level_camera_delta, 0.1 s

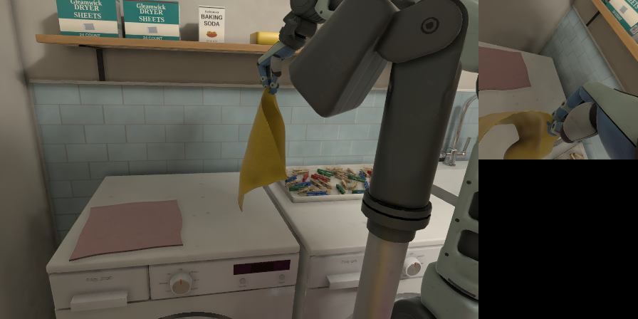R 79 63 759, 6 100 -4, -79 8 61, 0, tips 11 34 104, 18 39 104, 3 42 106, -10 38 102, -23 40 92. Camera 1294, 1 31 95, 100 -3 0

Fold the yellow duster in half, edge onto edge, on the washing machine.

R513493491500500500500t509542469i496475484m502485490r500500500l500500500
